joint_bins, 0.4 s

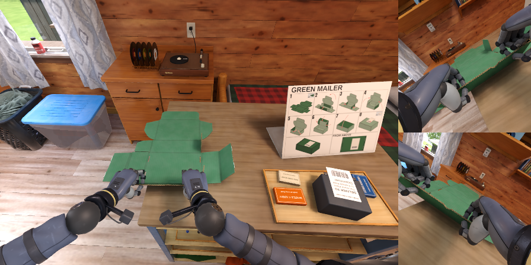R joints 0 17 -47 121 -32 -64 60, 443 -34 43, 40 16 -90, 92 -5 39, 0, tips 17 36 107, 19 53 108, 6 43 75, -9 40 66, -22 39 60. L joints 27 53 -64 118 -2 -32 68, 479 112 41, 29 -32 -90, -84 36 -40, 0, tips 17 -36 107, 19 -53 109, 6 -43 74, -10 -40 66, -21 -39 59. Torso joints 759. Base. Head -12 46. Camera 129 -17 631, 68 -15 -72, -22 -98 0

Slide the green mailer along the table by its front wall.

128 128 128 128 128 128 128 0 130 139 120 131 117 120 128 128 125 128 128 126 129 128 125 128 128 128 128 128 128 128 0 130 117 120 130 138 120 128 128 125 128 128 126 129 128 126 128 128 128 128 128 128
